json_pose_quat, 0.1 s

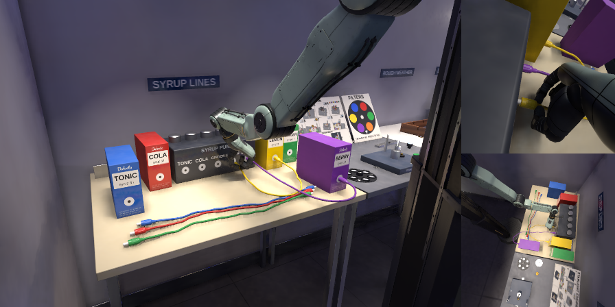R 445 -531 885, 21 -7 -97, -91 -38 -17, 0, tips 19 44 128, 27 64 132, 8 55 75, -14 52 67. Base. Camera 193 595 1364, 24 -91 -33, -97 -25 -1
{"arm": {"position": [0.445, -0.531, 0.885], "rotation": [0.031, -0.822, 0.558, -0.109], "gripper": 0.000, "thumb": [0.019, 0.044, 0.128], "index": [0.027, 0.064, 0.132], "middle": [0.008, 0.055, 0.075], "ring": [-0.014, 0.052, 0.067]}, "base": [0.000, 0.000, 0.000]}

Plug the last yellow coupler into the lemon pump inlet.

{"arm": {"position": [0.447, -0.533, 0.885], "rotation": [0.029, -0.822, 0.557, -0.114], "thumb": [0.024, 0.054, 0.124], "index": [0.027, 0.054, 0.126]}}
